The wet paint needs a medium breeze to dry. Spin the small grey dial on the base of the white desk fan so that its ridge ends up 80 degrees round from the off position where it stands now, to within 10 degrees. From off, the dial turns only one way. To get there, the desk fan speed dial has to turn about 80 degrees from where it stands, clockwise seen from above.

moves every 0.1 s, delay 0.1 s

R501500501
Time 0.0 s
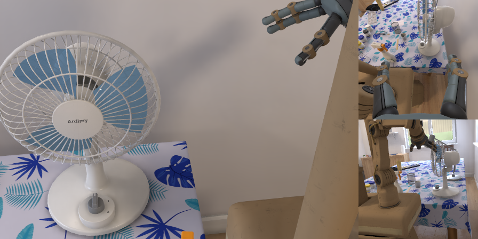C538 R540580401418554482481505598106t500437622i510562623m490562623e570551361

R501502502501499499500t500506500i500494500m500494500
R500505505503498498500t500512500i500489500m500489500
R499509508506497496500t500511500i500489500m500489500
R497511509508497495500t500510499i500490499m500490499
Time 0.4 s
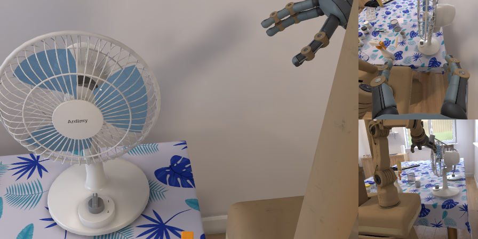C538 R540582402419556482479502598095t500445623i510554624m490554624e570551362

R496515511509496493500t500507499i500490499m500490499
R495519514510495491500t500506500i500489500m500489500
R493524517511496490500t500505500i500488500m500488500
R490529520512497489500t500506500i500488500m500488500
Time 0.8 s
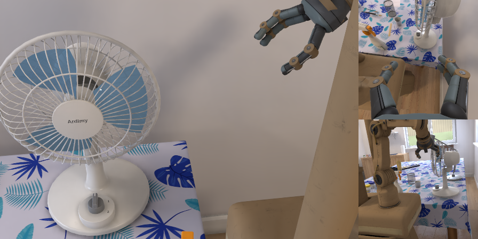C538 R537591408429569486471490595071t500454622i510540623m490540623e569552364

R489533521513497488500t500507500i500488500m500488500
R488535521513497487500t500508500i500488500m500488500
R487538519513498487500t500509500i500488500m500488500
R486540517513499487500t500509500i500488500m500488500
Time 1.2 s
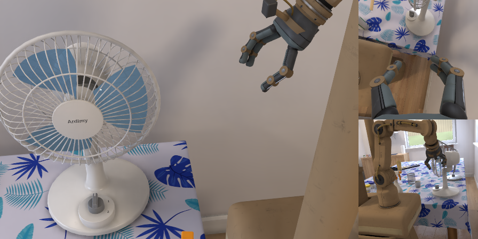C538 R532605416442581495464480591052t500462622i510528623m490528623e568552366

R485540514513499488500t500509500i500488500m500488500
R484540511513498488500t500511500i500488500m500488500
R483540507514498489500t500512500i500495500m500495500
R482540503515497490500t500512500i500495500m500495500
